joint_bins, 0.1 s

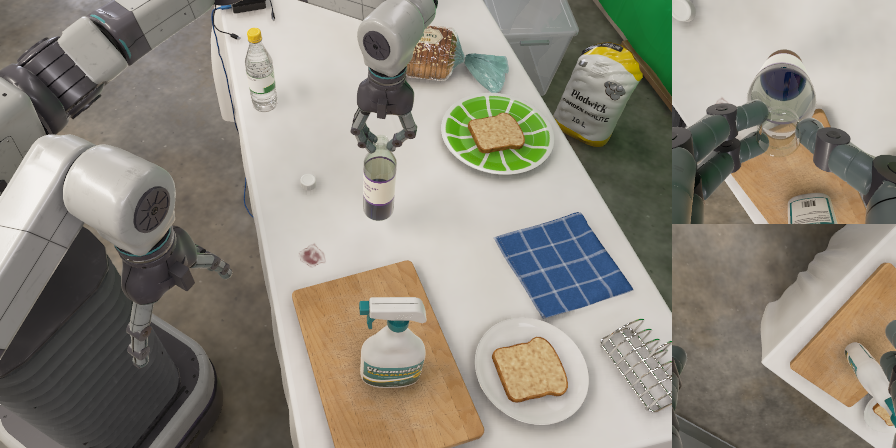R joints 110 11 -70 100 103 -110 3, 486 64 375, 0 0 -100, 0 100 0, 126, tips 0 -75 146, 12 74 147, -12 74 147. L joints -36 98 53 87 -85 96 24, 512 537 256, 0 0 -100, 94 35 0, 17, tips 0 16 144, 12 -18 146, -12 -17 146. Torso joints 197. Camera 843 -110 1046, -32 47 -82, 84 54 -2

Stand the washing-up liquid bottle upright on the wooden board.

128 128 128 128 128 128 128 255 128 128 128 128 128 128 128 128 128 128 132 127 131 131 126 137 5 128 128 128 128 128 128 128 128 128 128
